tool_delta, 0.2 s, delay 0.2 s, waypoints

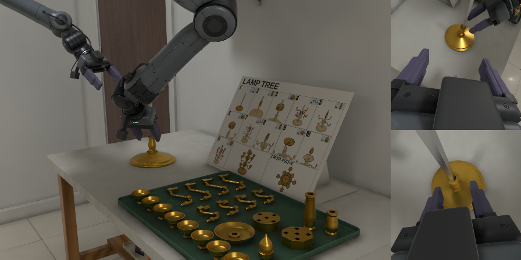R -154 356 1342, 19 75 64, 96 0 -28, 51. L -298 211 1509, 63 64 -43, -57 0 -82, 94. Base. Camera 450, -1 25 97, 100 2 0

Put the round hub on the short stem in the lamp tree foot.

R511510443500500500519 L501500500500500500500 B500500500
